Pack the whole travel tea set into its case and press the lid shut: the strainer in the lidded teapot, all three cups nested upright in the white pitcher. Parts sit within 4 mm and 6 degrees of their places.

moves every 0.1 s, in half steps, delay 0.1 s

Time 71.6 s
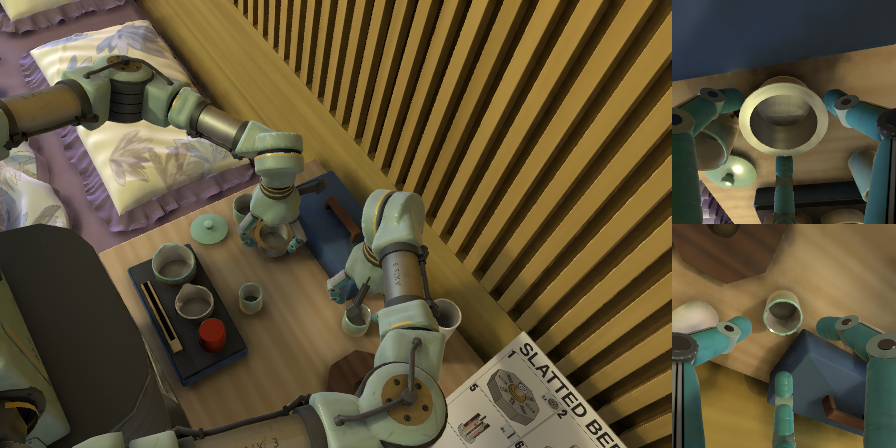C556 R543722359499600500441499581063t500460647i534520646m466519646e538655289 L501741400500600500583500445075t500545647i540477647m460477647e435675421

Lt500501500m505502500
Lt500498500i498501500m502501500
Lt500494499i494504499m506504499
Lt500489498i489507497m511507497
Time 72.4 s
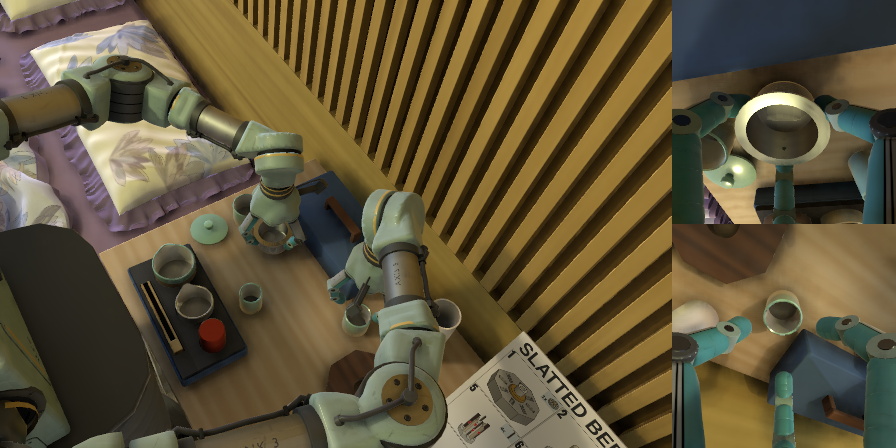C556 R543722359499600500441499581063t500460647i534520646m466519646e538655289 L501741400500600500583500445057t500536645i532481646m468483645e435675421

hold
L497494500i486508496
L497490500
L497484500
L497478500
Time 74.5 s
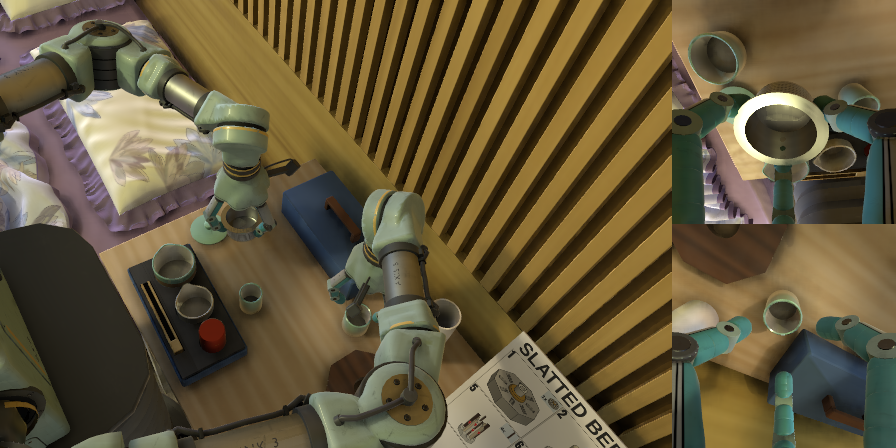C556 R543722359499600500441499581063t500460647i534520646m466519646e538655289 L486721392500600500583500444057t500535646i533481646m469481646e426666429

L440496467
L438496468
L441496468
L441496468
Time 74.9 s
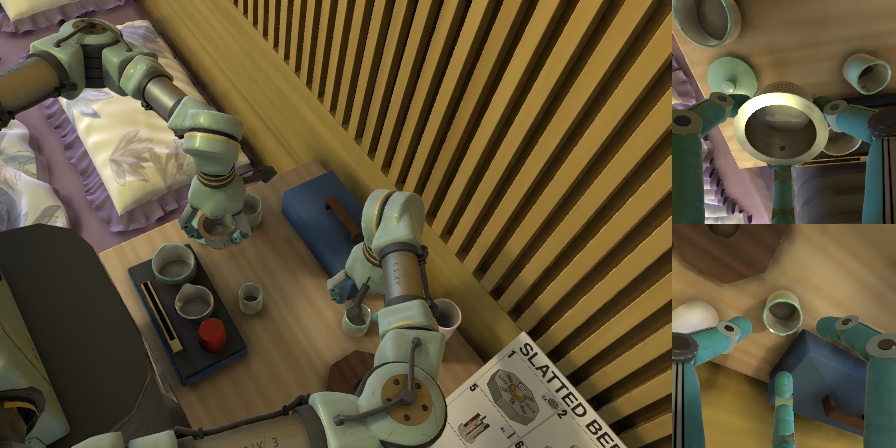C556 R543722359499600500441499581063t500460647i534520646m466519646e538655289 L475721386500600500583500444057t500535646i533481646m470481646e421667431

L442498467
L444498465i485506496
L445498467
L447500468
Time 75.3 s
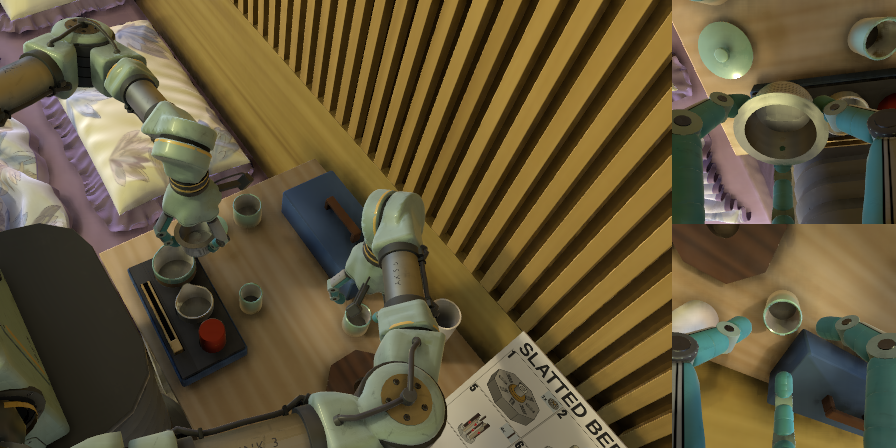C556 R543722359499600500441499581063t500460647i534520646m466519646e538655289 L466721381500600500583500444057t500535646i532480646m470481646e418668431

L452508474e483522500
L461516480
L473520487
R499498499 L485522493
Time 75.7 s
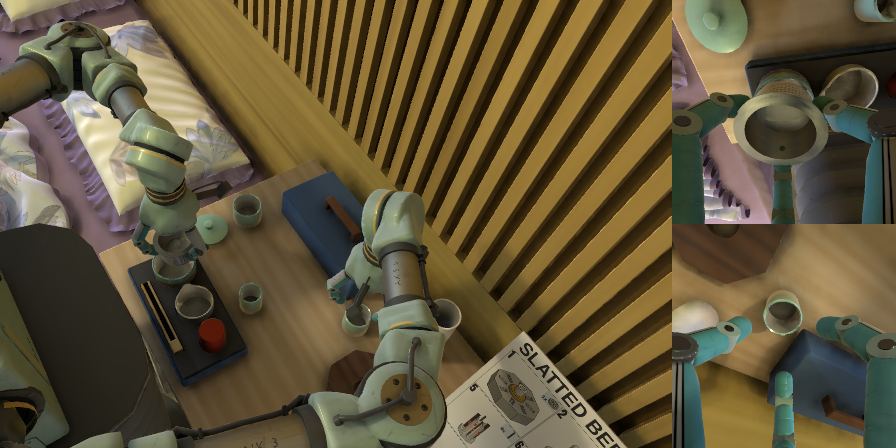C556 R543722359499600500441499581063t500460647i534520646m466519646e538655289 L459722378500600500583500445057t500535646i532480646m469481646e415672431

L493518496
L497512497
hold
hold
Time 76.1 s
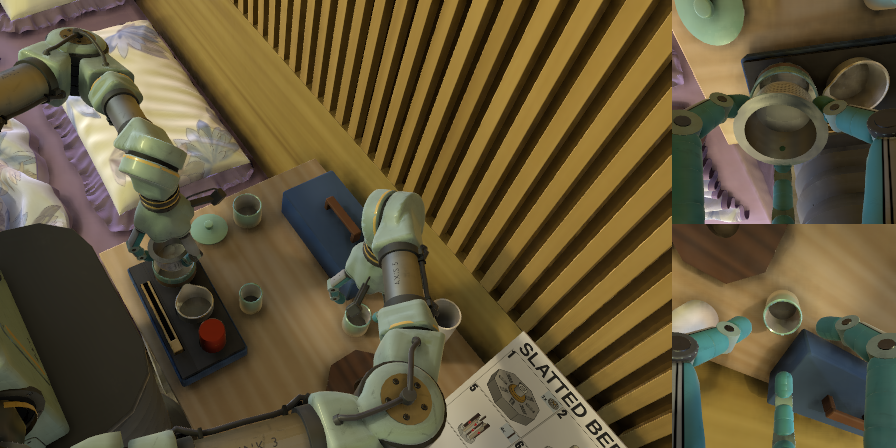C556 R543722359499600500441499581063t500460647i534520646m466519646e538655289 L458725377500600500583500445057t500535646i532480646m469481646e415673431

Lt500493499i485506496
L499498499
hold
hold
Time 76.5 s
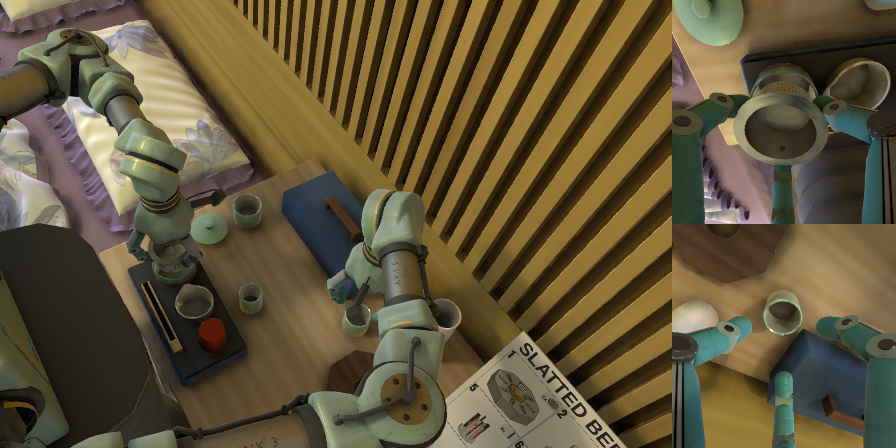C556 R543722359499600500441499581063t500460647i534520646m466519646e538655289 L458726377500600500583500445057t500535646i532480646m469481646e414673431

L499500499
L497502497
L497506497
L496510499
L496512499i484506496m514504496
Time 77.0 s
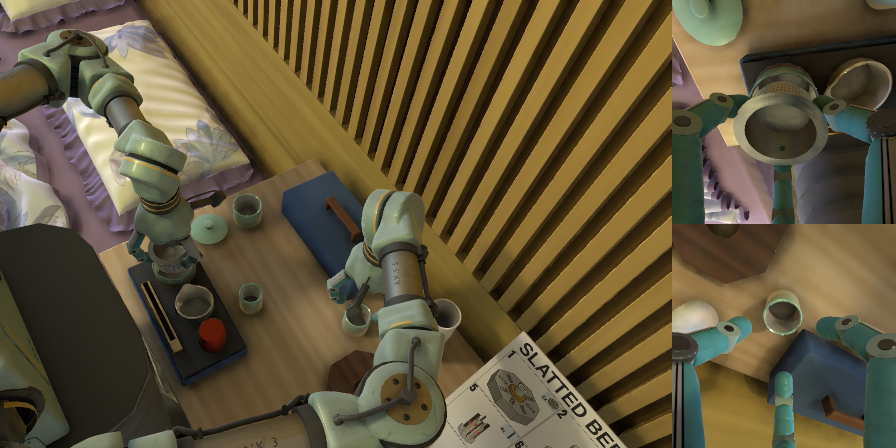C556 R543722359499600500441499581063t500460647i534520646m466519646e538655289 L458727377500600500583500444057t500535646i532480646m469481646e414674431

L496512499
L499512499
L499512499
L500512497
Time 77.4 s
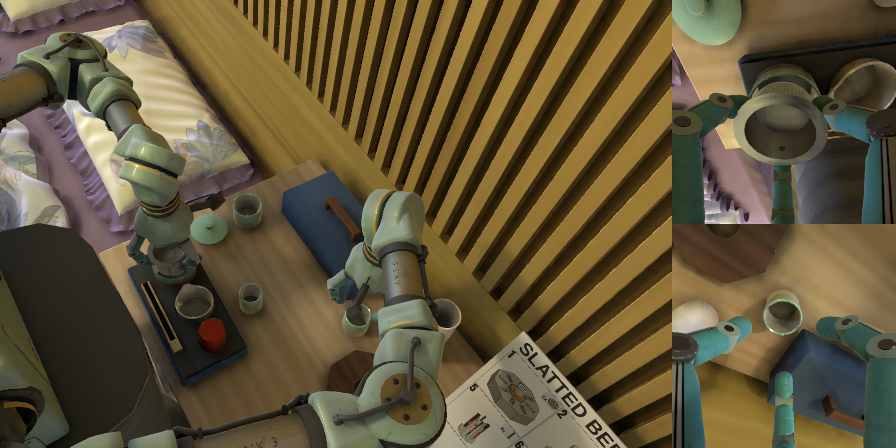C556 R543722359499600500441499581063t500460647i534520646m466519646e538655289 L457729377500600500583500445057t500535646i532480646m469480646e413675431

L499512499
L499510499
L499506499
L499502499
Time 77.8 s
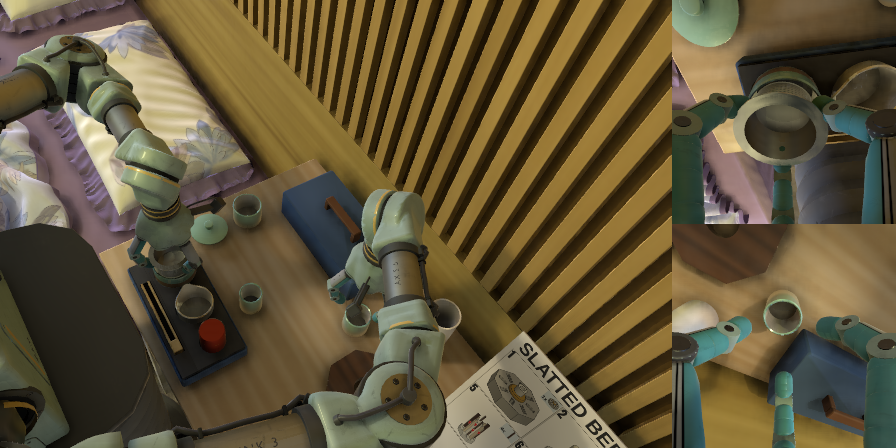C556 R543722359499600500441499581063t500460647i534520646m466519646e538655289 L457732377500600500583500445057t500535646i532480646m469480646e413677430

L499500499
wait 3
Lt500497499i492503498m507502498
Lt500499500i499500500m501500500
Lt500502500i501499500m499499500
Lt500503500i502499500m498499500
Lt500504500i503499500m497498500
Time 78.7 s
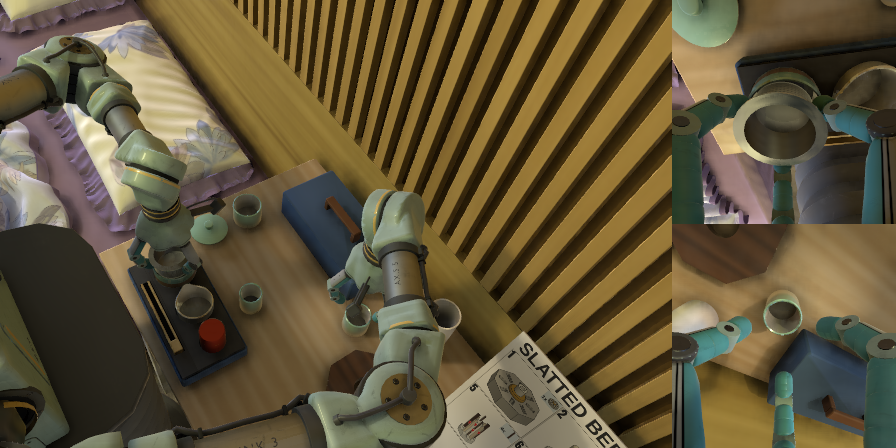C556 R543722359499600500441499581063t500460647i534520646m466519646e538655289 L457732377500600500583500445060t500536646i534478646m468480646e413677430

Lt500506500i504498500m496498500
Li504499500m496499500
hold
Lt500502500m498500500
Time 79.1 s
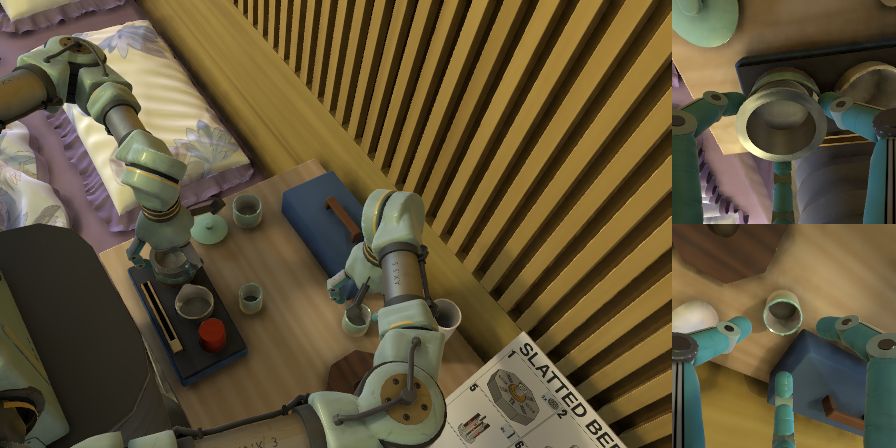C556 R543722359499600500441499581063t500460647i534520646m466519646e538655289 L457732377500600500583500445069t500542646i537477646m464478646e413677430

hold
Lm499500501
L499500499
hold
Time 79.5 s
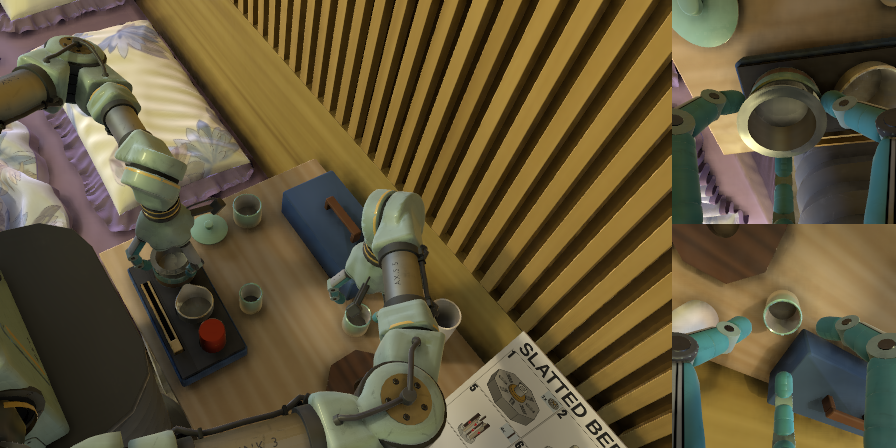C556 R543722359499600500441499581063t500460647i534520646m466519646e538655289 L457732377500600500583500445072t500544646i538477646m462478646e413677430

L499502499
hold
hold
hold
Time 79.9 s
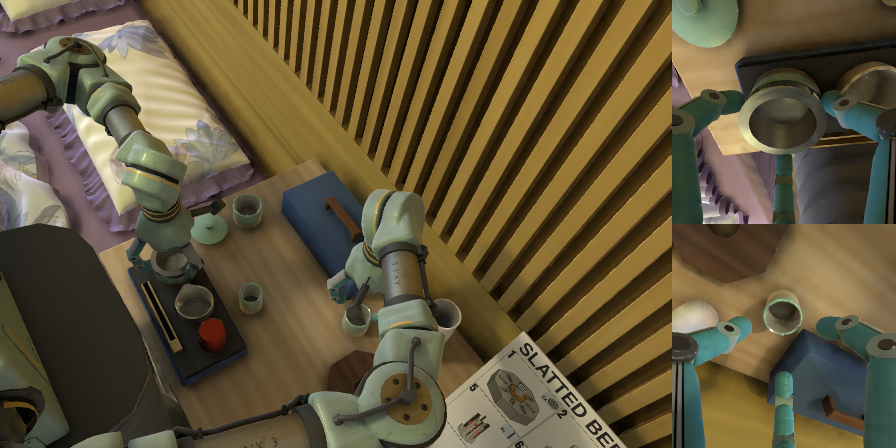C556 R543722359499600500441499581063t500460647i534520646m466519646e538655289 L457733377500600500583500445073t500544646i538477646m462478647e412677430

L499500496
hold
L499502496
L499502496
hold
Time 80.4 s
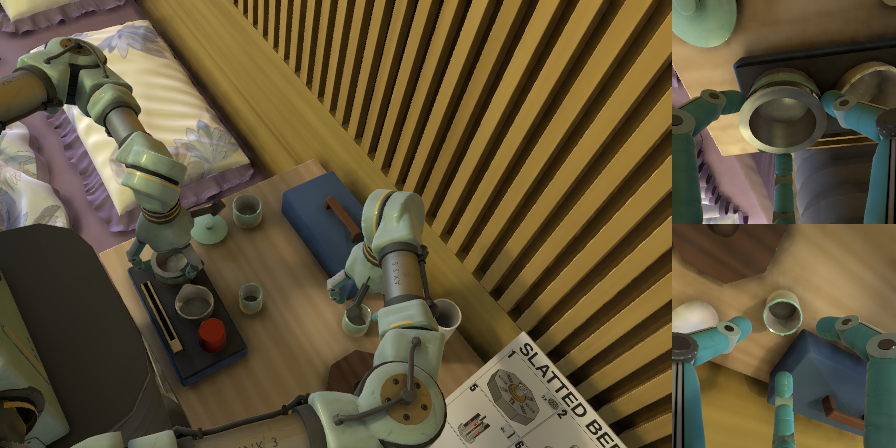C556 R543722359499600500441499581063t500460647i534520646m466519646e538655289 L457733377500600500583500445073t500544646i539477646m462478647e413678430

hold
hold
Lt500505501i505498501m496498500
Lt500508501i507496501m493496500
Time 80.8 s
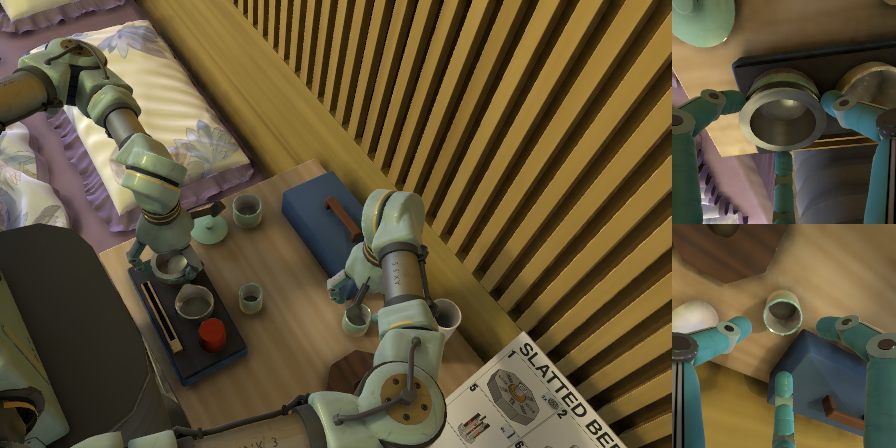C556 R543722359499600500441499581063t500460647i534520646m466519646e538655289 L457733377500600500583500445073t500544646i539477646m462478647e413678430

Lt500507500i506497500
Li502499500m497498500
hold
hold
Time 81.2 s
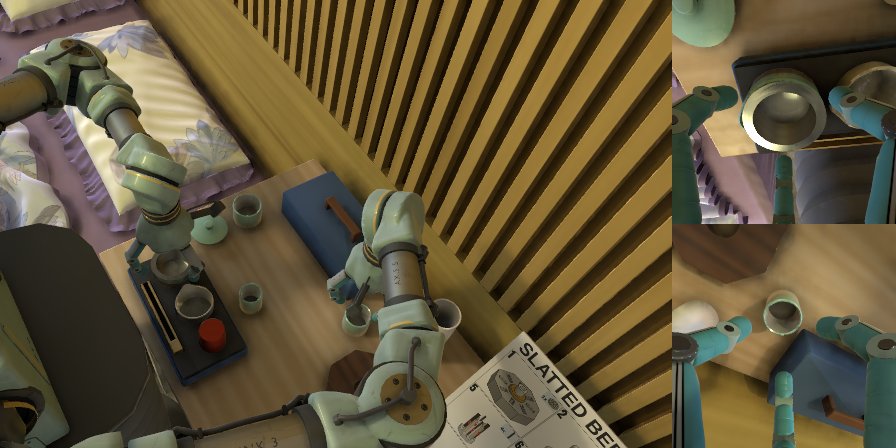C556 R543722359499600500441499581063t500460647i534520646m466519646e538655289 L457733377500600500583500445087t500552647i544474647m456474647e413678430

L499494499
L499488499
L500476500
L501468501
L504460510
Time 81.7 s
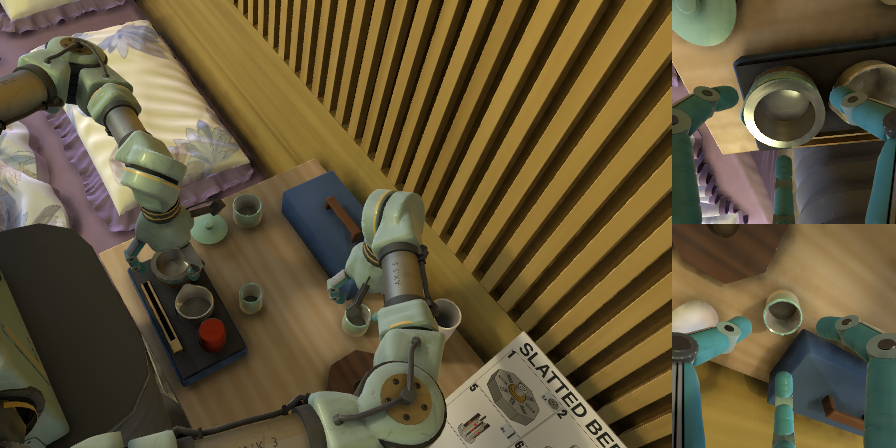C556 R543722359499600500441499581063t500460647i534520646m466519646e538655289 L458731377500600500583500444087t500552647i544474647m456474647e413676430

L510460521
L512470535
L517482545
L519492551
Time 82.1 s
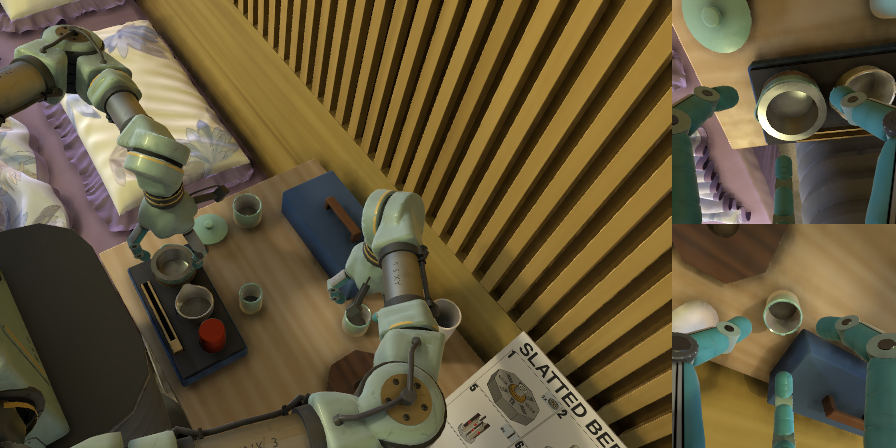C556 R543722359499600500441499581063t500460647i534520646m466519646e538655289 L459726382500600500583500444087t500552646i544474647m456474647e412672432

L519494554
L521496555
L518498555
L518500555
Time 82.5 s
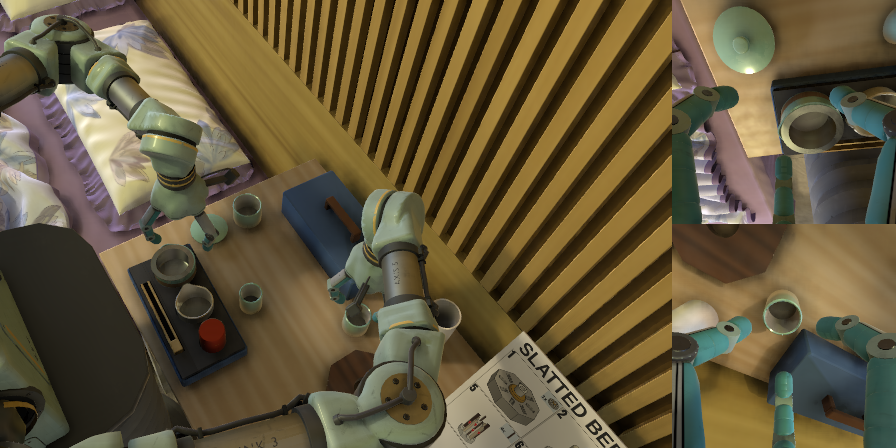C556 R543722359499600500441499581063t500460647i534520646m466519646e538655289 L463726391500600500583500445087t500552646i544474647m456474647e408669434

L518500555
L519504554
L519508551
L517516543
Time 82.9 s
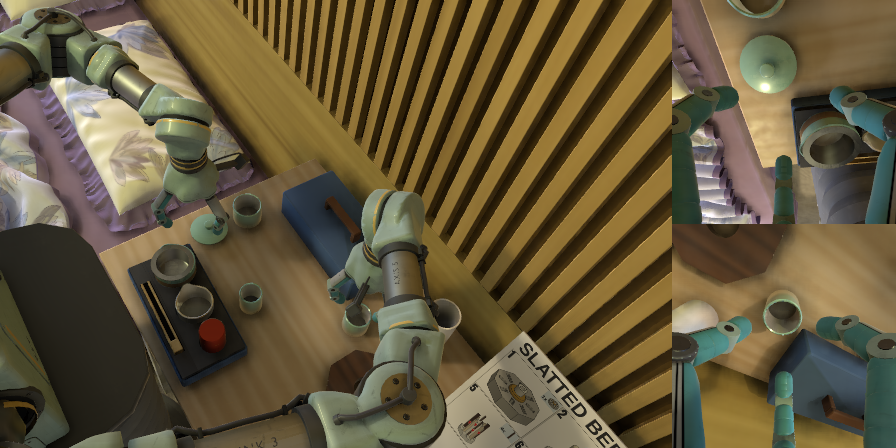C556 R543722359499600500441500581063t500460647i534520646m466519646e538655289 L466727400500600500583500445087t500552646i544474647m456474647e406667435

L512520533
L508518523
L506514514
hold
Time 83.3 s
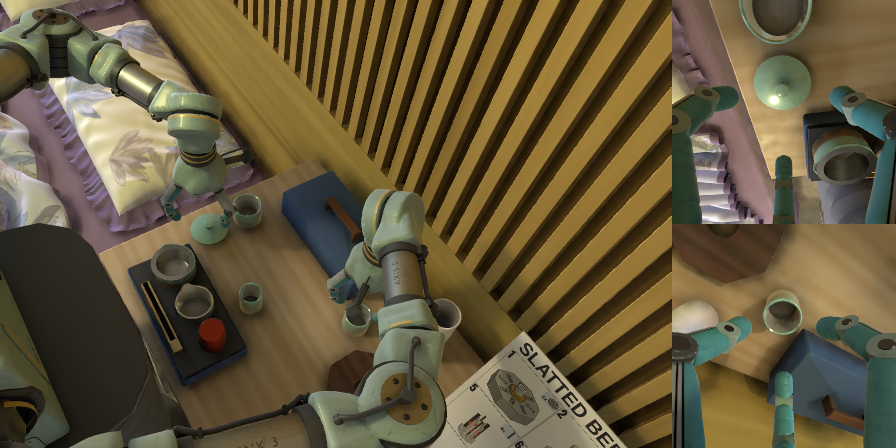C556 R543722359499600500441500581063t500460647i534520646m466519646e538655289 L468730405500600500583500444087t500552646i544474647m456474647e405668435

hold
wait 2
L500500497t500491500i493504500m507504500
L500504497t500488500i490506500m510506500
L499510499t500488500i490506500m510506500
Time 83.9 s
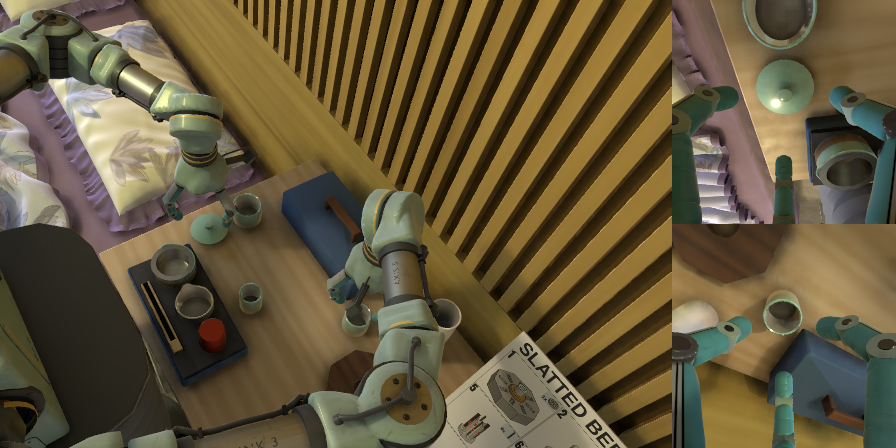C556 R543722359499600500441500581063t500460647i534520646m466519646e538655289 L468731405500600500583500445079t500547647i541476647m459476647e405669435

L499516499t500488500i489506500m510506500
L499520499t500488500i489507500m511506500
L499522499t500488500i489507500m511506500
L499524499t500498500i497502499m503502499e499524493
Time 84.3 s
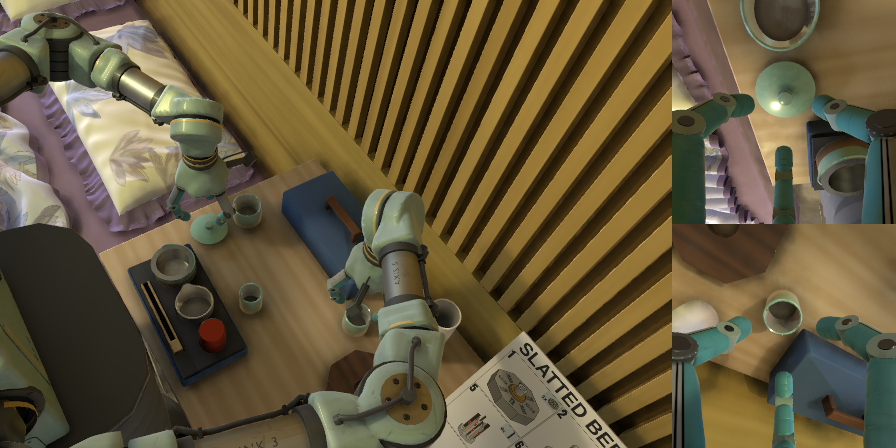C556 R543722359499600500441500581063t500460647i534520646m466519646e538655289 L468733405500600500583500445053t500534647i530482647m469482647e405670435

L499524499t500494498i492505497m508505497
L500524497t500499499i498501499m501501499
L499524496t500494499i493504499m506504499
L499524496t500493498i491505497m509505497
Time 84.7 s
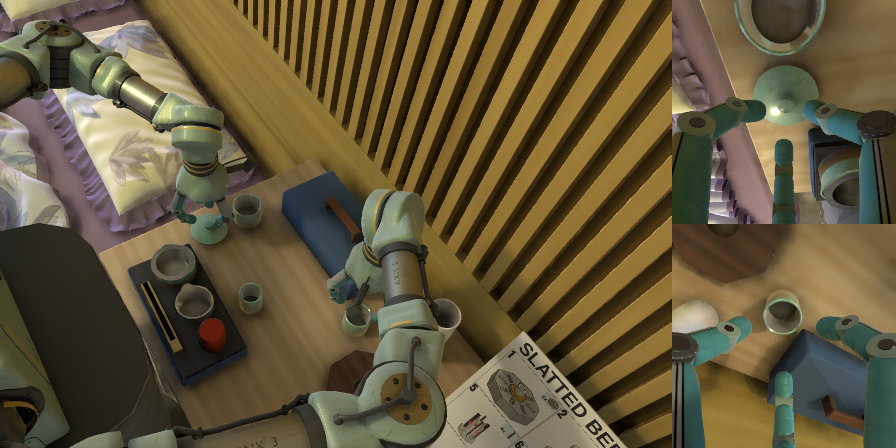C556 R543722359499600500441500581063t500460647i534520646m466519646e538655289 L468738405500600500583500445036t500526645i522487645m477487645e404674433

L499526499t500490497i488507495m512507495
L499524499t500502501i501499501m499499501
L499524499t500505503i507496504m494496504
L500516497
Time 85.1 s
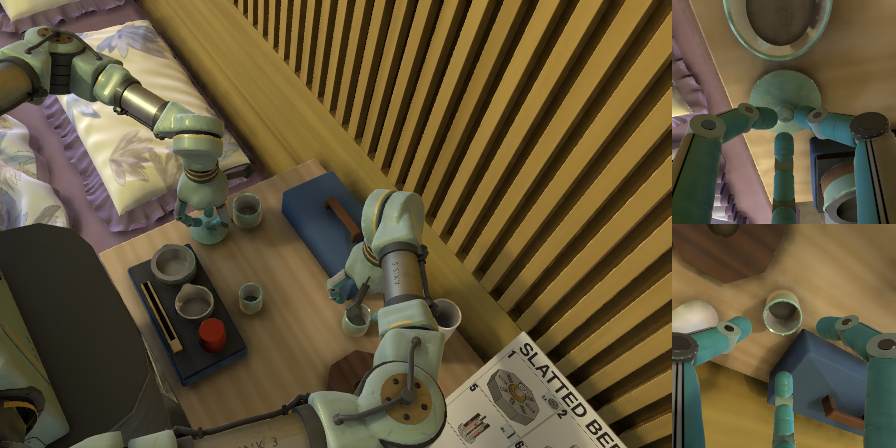C556 R543722359499600500441500581063t500460647i534520646m466519646e538655289 L468742405500600500583500445018t500519644i513492643m486492642e404676433

L500510497
L500504497i502499500
hold
hold
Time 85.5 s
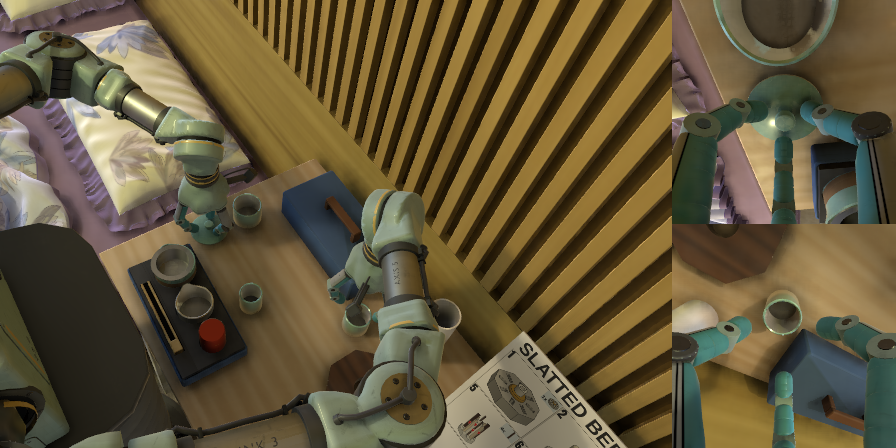C556 R543722359499600500441500581063t500460647i534520646m466519646e538655289 L468745405500600500583500445034t500525647i521488647m479487647e404677432

L499498499
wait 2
Lt500494500i496502500m505503500
L501498499
Lt500494500i496502500m505503500
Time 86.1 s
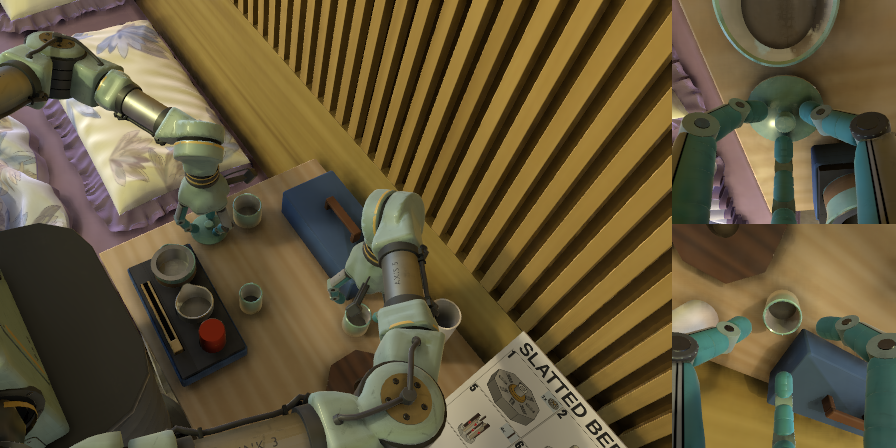C556 R543722359499600500441500581063t500460647i534520646m466519646e538655289 L468745405500600500583500445027t500521647i519489647m482489647e404677432

Lt500494500i496503500m505503500
Lt500494500i496503500m505503500
Lt500494499i496503500m505503499
Lt500499499i495502500m506504499
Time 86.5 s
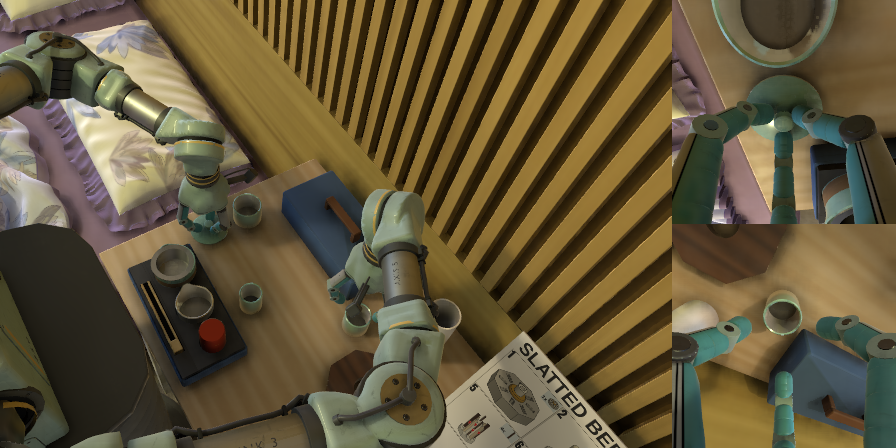C556 R543722359499600500441499581063t500460647i534520646m466519646e538655289 L469745405500600500583500445017t500515647i515492647m486492647e404677432

Li498501500m505503500
Lt500496498i496502498m503502498
Lt500489496i488507493m511507493
Lt500483492i480511488m519511487
Lt500483491i478512486m521512486
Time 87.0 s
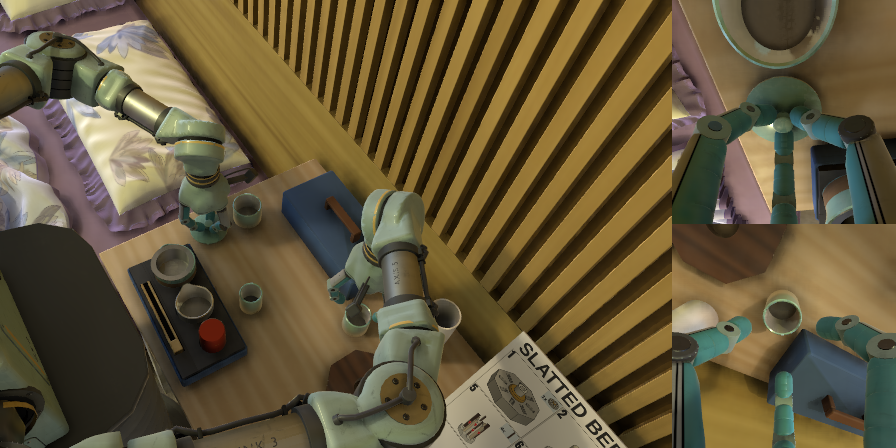C556 R543722359499600500441500581063t500460647i534520646m466519646e538655289 L469745405500600500583500444012t500513646i514492646m489493646e404677432

hold
hold
L499494499
L499490499
L499484499
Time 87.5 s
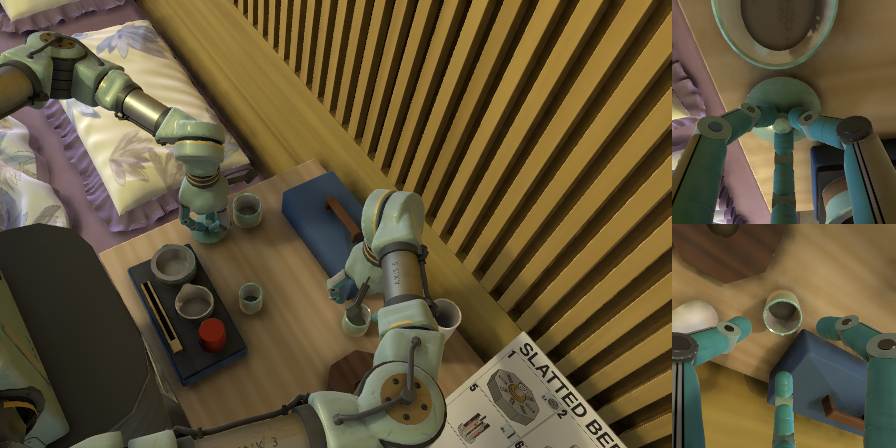C556 R543722359499600500441500581063t500460647i534520646m466519646e538655289 L469744405500600500583500445011t500513646i513492646m489494646e404677432

L500476497
L500468497
L500460497
L500452497
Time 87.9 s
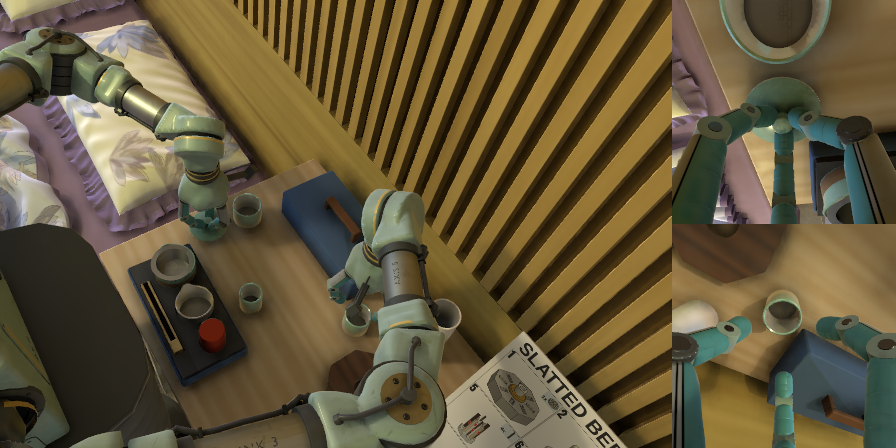C556 R543722359499600500441500581063t500460647i534520646m466519646e538655289 L469740405500600500583500445011t500513646i513492646m489494646e405675433

L500446497
L499442499
L497442497
L496442493
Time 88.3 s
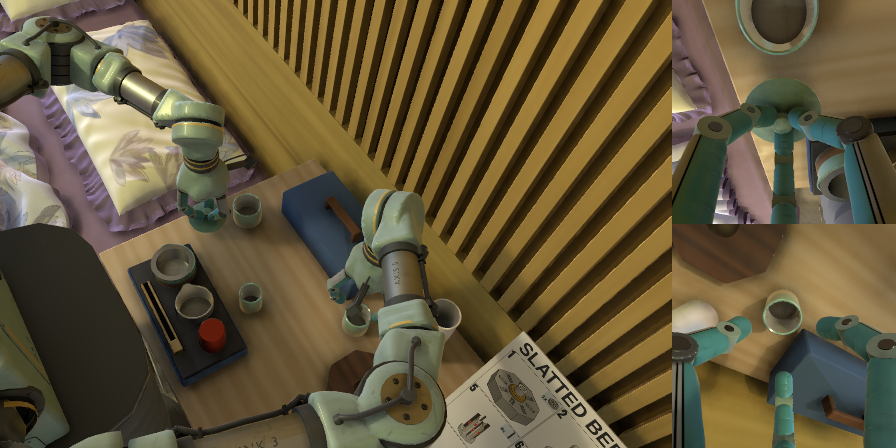C556 R543722359499600500441500581063t500460647i534520646m466519646e538655289 L469732405500600500583500445011t500513646i513492646m489494646e405670435

L494446486t500484491m521510486
L490452476
L486462466
L483474457
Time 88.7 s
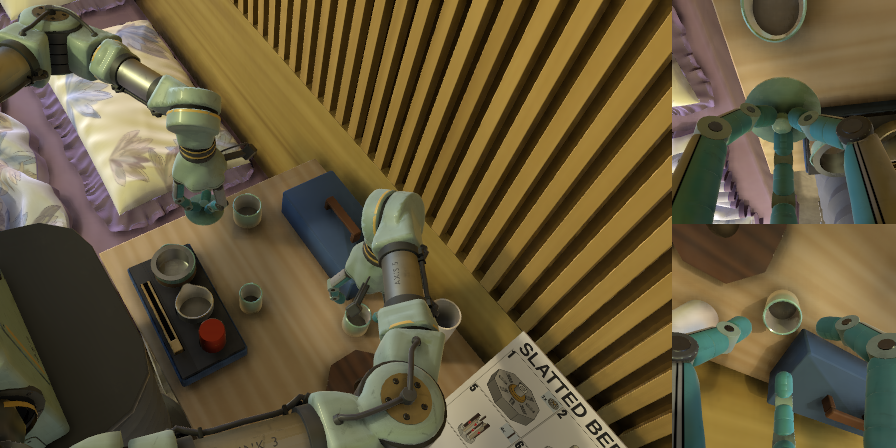C556 R543722359499600500441500581063t500460647i534520646m466519646e538655289 L468725403500600500583500444011t500513646i513492646m489493646e405667435

L482484450
L481492446
L481496446
L478498446
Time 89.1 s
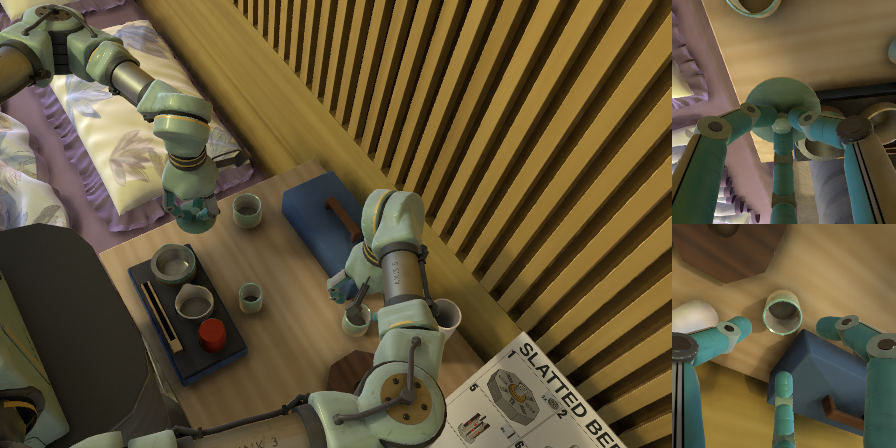C556 R543722359499600500441500581063t500460647i534520646m466519646e538655289 L465723395500600500583500444011t500513646i513492646m489493646e407666435

L478498446
L478498446
L477498445
L475498446
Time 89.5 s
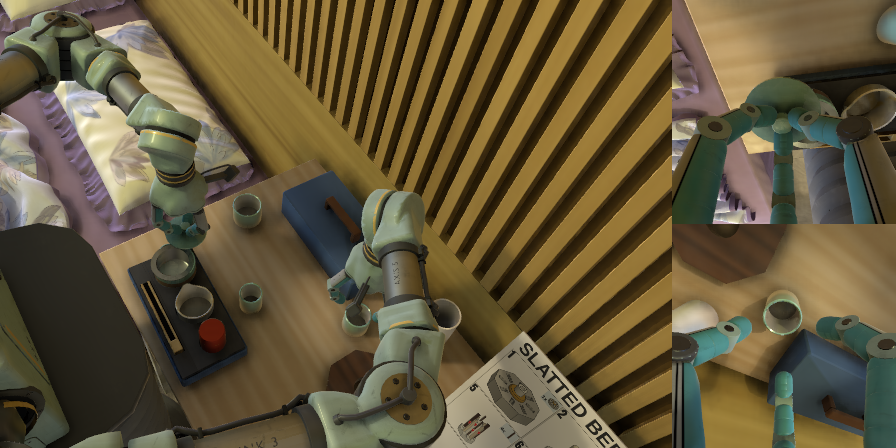C556 R543722359499600500441500581063t500460647i534520646m466519646e538655289 L461723386500600500583500445011t500513646i513492646m489493646e411668434

L476500447
L481504452
L485510459
L489516472e511524489
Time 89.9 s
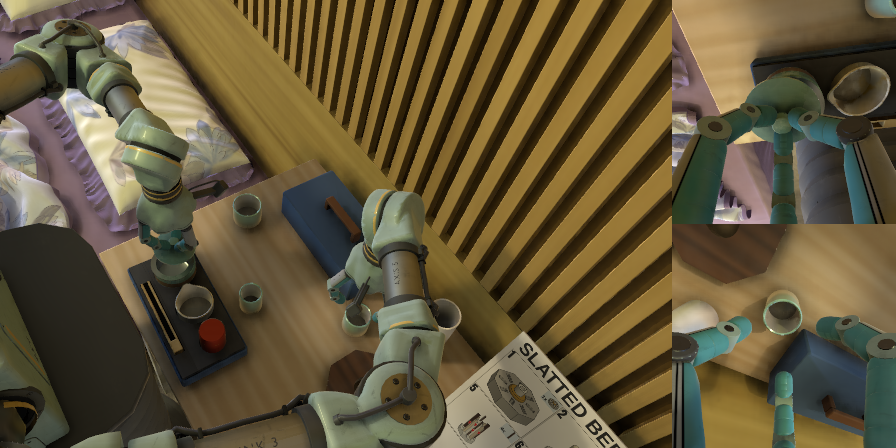C556 R543722359499600500441499581063t500460647i534520646m466519646e538655289 L458723379500600500583500445011t500513646i513492646m489493646e413670432

L493520482e503526492
L494518491
L499512496i478511486m520510487
hold
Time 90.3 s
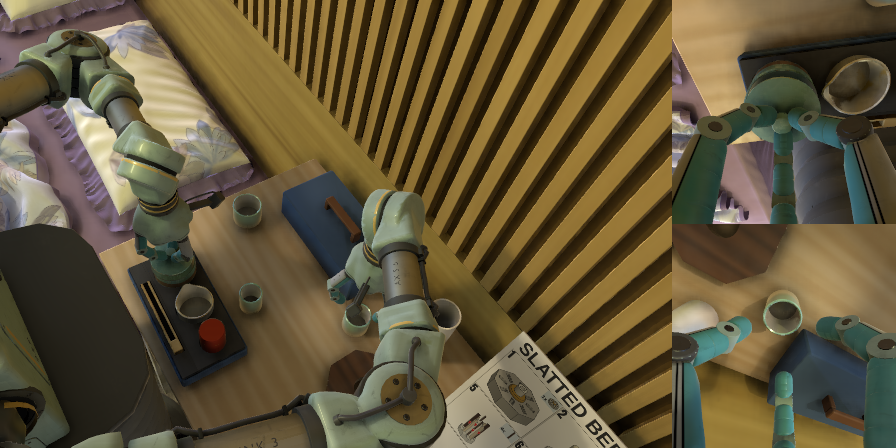C556 R543722359499600500441499581063t500460647i534520646m466519646e538655289 L457727376500600500583500445011t500513646i513492646m489493646e415674431

hold
L499498499
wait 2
L499500499
L500502500
L500506500
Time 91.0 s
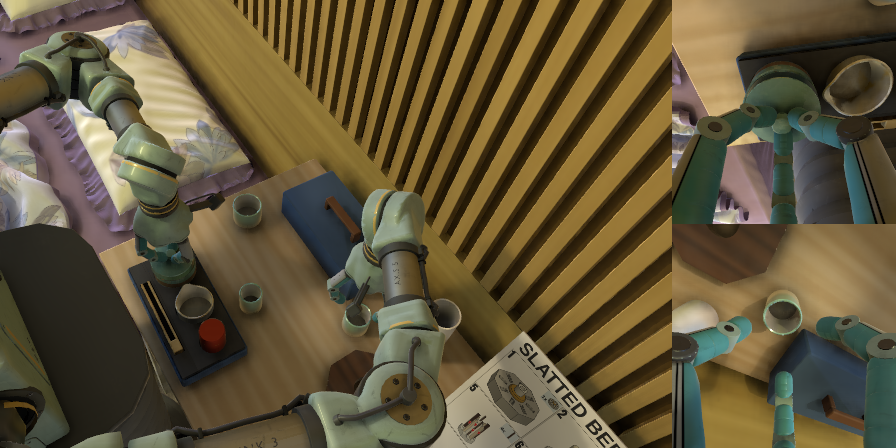C556 R543722359499600500441499581063t500460647i534520646m466519646e538655289 L457728376500600500583500444011t500512646i513492646m489493646e414675431

L500506500
L500508500
L499506499
L499504501
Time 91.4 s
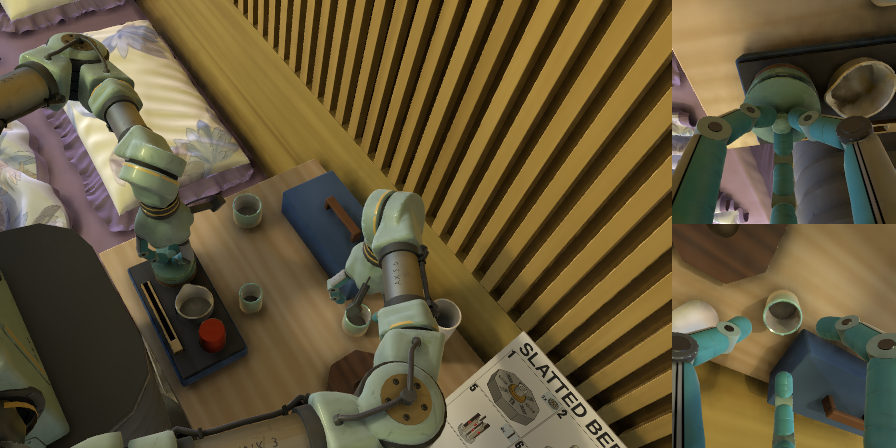C556 R543722359499600500441499581063t500460647i534520646m466519646e538655289 L458729376500600500583500444011t500512646i513492646m489493646e414675430

hold
L499500501
L499500501
L500500500
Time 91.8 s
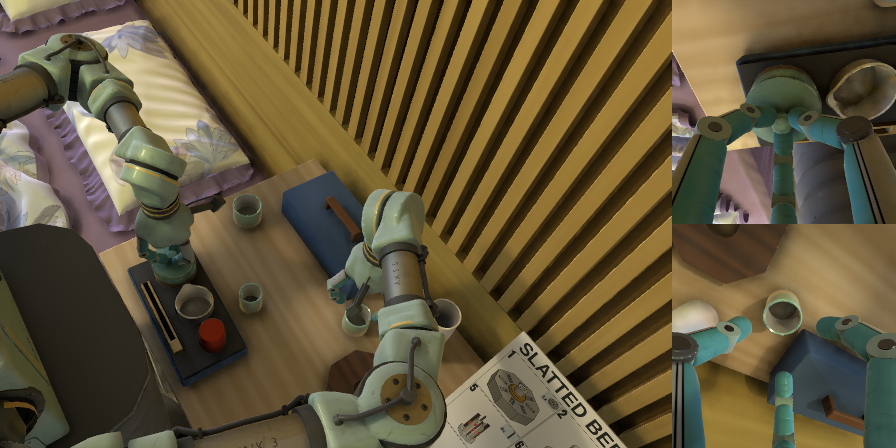C556 R543722359499600500441499581063t500460647i534520646m466519646e538655289 L458730377500600500583500444011t500512646i513492646m489493646e413676431

L500500500
Lt500484491m521509487
hold
hold
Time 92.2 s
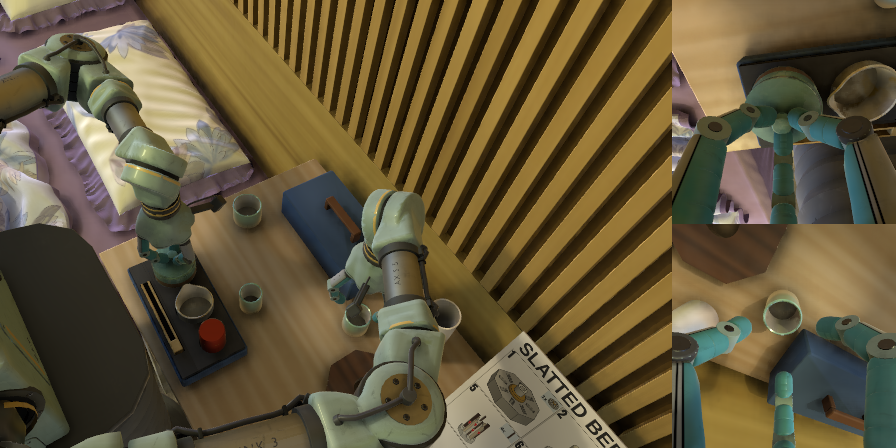C556 R543722359499600500441499581063t500460647i534520646m466519646e538655289 L458730377500600500583500445011t500512646i513492646m489493646e413676431

Lt500487493i482509489m517507490
Lt500495498i493504497m507503497
Lt500501500i501500500m499500500
Lt500502500i502499500m498499500
Lt500503500i502499500m498499500
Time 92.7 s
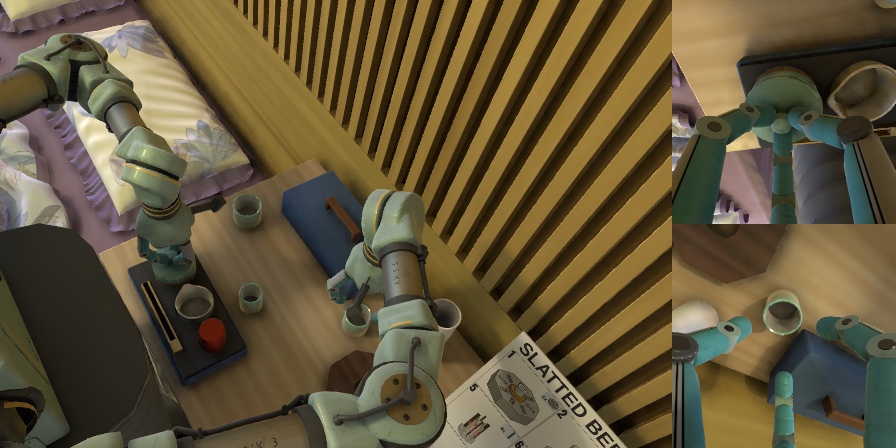C556 R543722359499600500441499581063t500460647i534520646m466519646e538655289 L458730377500600500583500445015t500514646i515491647m488492647e413676431

Lt500504500i503498500m497498500
Lt500511500i509495500m490494500
Lt500519500i516491500m483491500
Lt500525500i521488500m478488500
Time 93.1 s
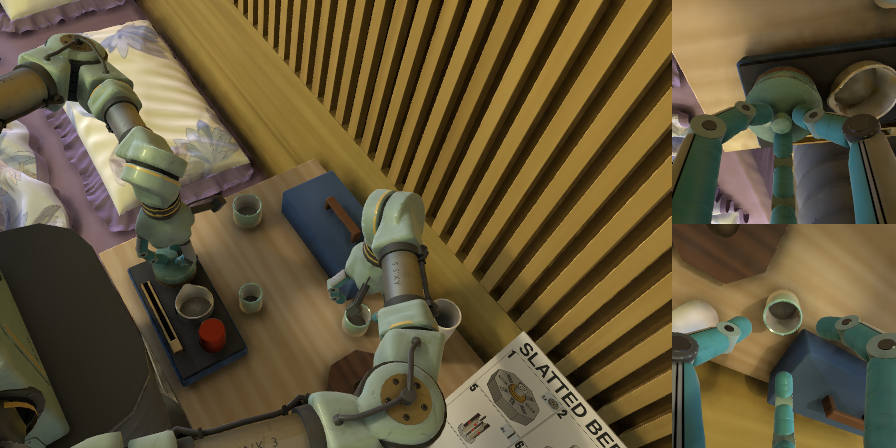C556 R543722359499600500441499581063t500460647i534520646m466519646e538655289 L458730377500600500583500445024t500519646i518489647m484490647e413676431

Lt500519500i516491500m482491500
Lt500511500m489494500
hold
hold
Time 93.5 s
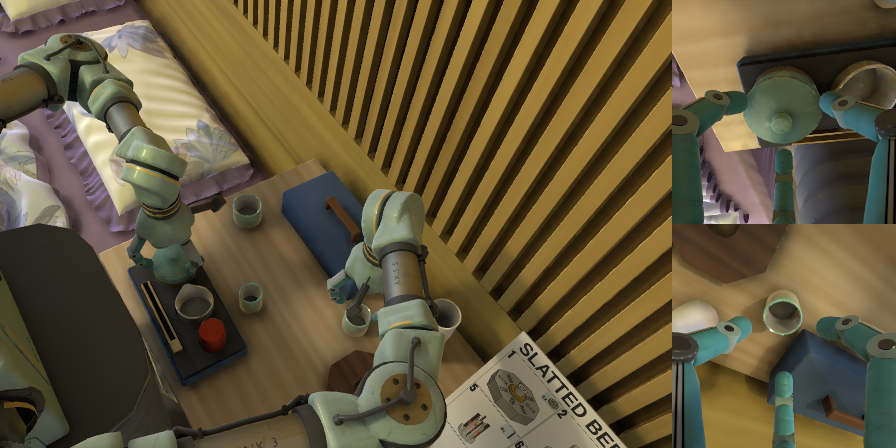C556 R543722359499600500441499581063t500460647i534520646m466519646e538655289 L458730377500600500583500445071t500543646i537478647m463479647e413676431

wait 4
L499494499
L499490499
L499482499
L497472497
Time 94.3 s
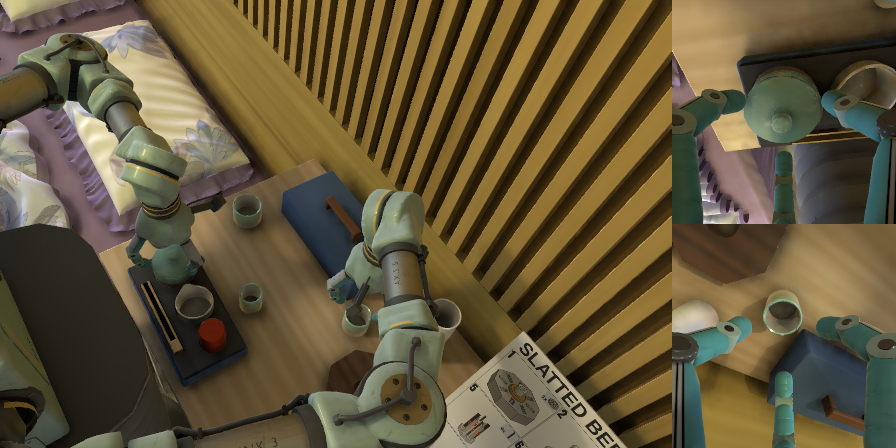C556 R543722359499600500441499581063t500460647i534520646m466519646e538655289 L458730377500600500583500444073t500545646i539477647m461478647e413675431

L500462500
L506456506
L515462521
L528474537500498500500
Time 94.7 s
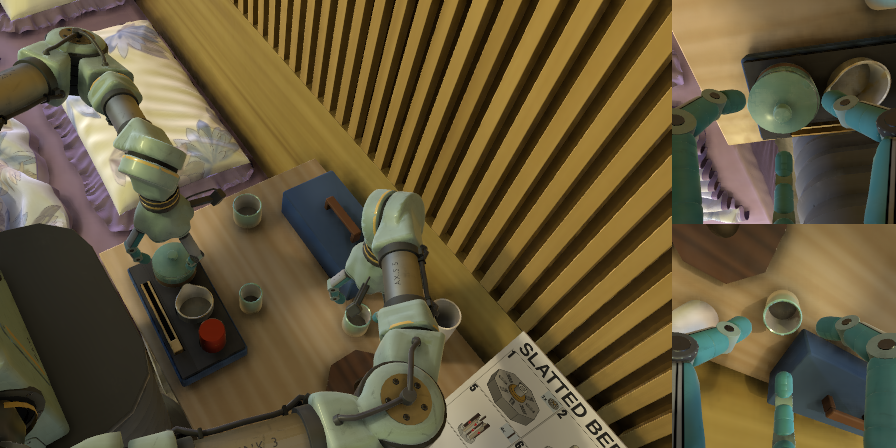C556 R543722359499600500441499581063t500460647i534520646m466519646e538655289 L458724378500600500583500444073t500545646i539477647m461478647e415671432

L536486548500496500500
L540494553
L542498554500496500500
L543500556500494500500
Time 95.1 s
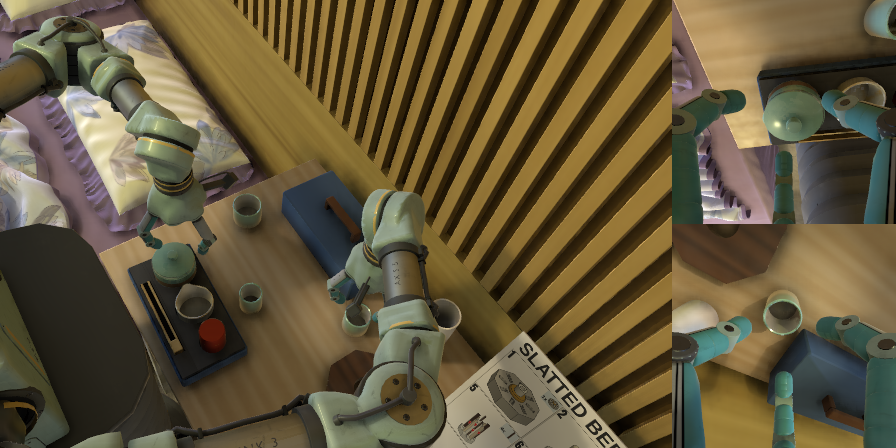C556 R543722359499600500441499581063t500460647i534520646m466519646e538655289 L464722385500600500584500446073t500545646i539477647m461478647e413668433

L543500556
L542498557501494499500
L539498557
L539498557501496499500
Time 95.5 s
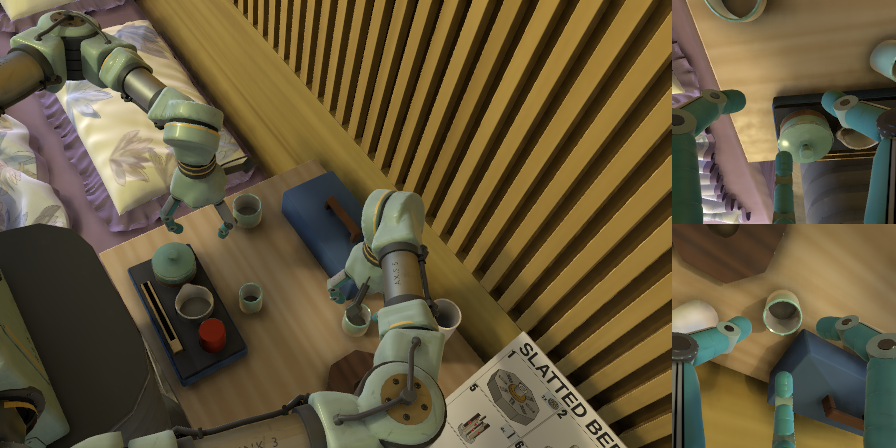C556 R543722359499600500441499581063t500460647i534520646m466519646e538655289 L471722395499600500586500448073t500545646i539477647m461478647e413666434

L539500557501496499500e509500497
L539502554500496500500
L540502553500496500500
L540504553500496500500
